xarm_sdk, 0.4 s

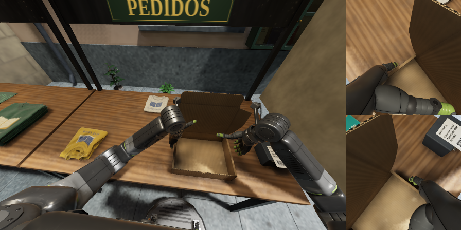R 394 -204 982, 18 71 -68, 19 -70 -69, 96, tips 15 -37 106, 25 135 106, 4 143 112, -16 136 106, -35 119 90. L 394 -26 982, 19 -71 -68, -18 -71 68, 96, tips 80 10 104, 25 -135 106, 4 -142 112, -16 -136 106, -35 -119 90. Base. Camera 73 8 1464, 69 8 -72, 11 -99 0
right.set_servo_cartesian([394.4, -203.6, 982.3, -134.8, -14.8, 0.4])
right.set_gripper_position(850)
right.move_thumb(14.8, -36.5, 106.5)
right.move_index(25.1, 135.0, 106.0)
right.move_middle(4.0, 142.7, 112.0)
right.move_ring(-16.1, 135.9, 105.9)
right.move_little(-35.1, 119.1, 90.1)
left.set_servo_cartesian([393.5, -26.1, 982.4, 135.0, -14.8, 0.4])
left.set_gripper_position(850)
left.move_thumb(80.2, 10.2, 104.5)
left.move_index(24.8, -135.1, 106.3)
left.move_middle(4.2, -142.3, 112.0)
left.move_ring(-15.9, -136.1, 105.8)
left.move_little(-35.4, -119.1, 90.2)
base.move(0.0, 0.0, 0.0)

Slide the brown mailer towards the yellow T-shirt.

right.set_servo_cartesian([395.2, -209.0, 957.6, -135.0, -14.8, 0.2])
right.move_thumb(14.7, -36.7, 106.3)
right.move_index(25.5, 134.5, 106.4)
right.move_middle(4.0, 141.8, 112.4)
right.move_ring(-16.0, 136.1, 105.7)
right.move_little(-35.1, 118.9, 90.2)
left.set_servo_cartesian([393.3, -22.7, 956.4, 135.0, -14.8, 0.3])
left.set_gripper_position(846)
left.move_thumb(80.1, 10.3, 104.6)
left.move_index(24.8, -136.2, 105.2)
left.move_middle(4.3, -142.4, 111.9)
left.move_ring(-15.9, -135.7, 105.6)
left.move_little(-35.3, -119.0, 90.3)
